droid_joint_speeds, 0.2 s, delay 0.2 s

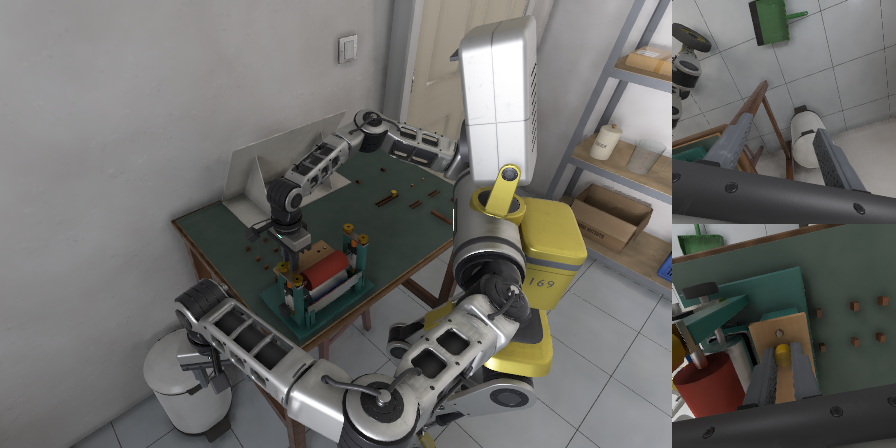R joints 105 0 -106 71 110 -81 10, 468 50 114, 0 -1 -100, 84 -55 0, 16. L joints 110 60 -107 85 -80 91 -44, 480 371 140, 0 0 -100, 93 37 0, 66. Torso joints 338. Base. Camera 217 667 805, 17 -74 -65, -97 -24 2

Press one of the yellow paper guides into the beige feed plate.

[-0.02, 0.00, -0.01, 0.00, -0.01, 0.01, 0.00, 1.00, 0.00, 0.00, 0.00, 0.00, 0.00, 0.00, 0.00, 0.40, 0.000, 0.000, 0.000, 0.00]
